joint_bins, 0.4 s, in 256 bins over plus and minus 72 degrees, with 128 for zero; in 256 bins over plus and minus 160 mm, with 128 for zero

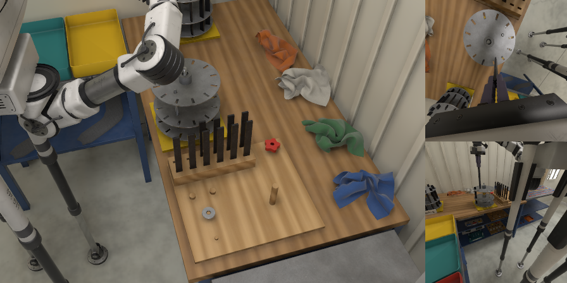R joints 13 118 -69 101 -57 104 141, 538 308 1228, 0 -1 -100, -70 -71 0, 5. Torso joints 688. Base. Camera 616 -812 1987, 4 64 -77, 100 -7 0

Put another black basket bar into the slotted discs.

122 126 126 125 125 128 133 1 127 128 128 128
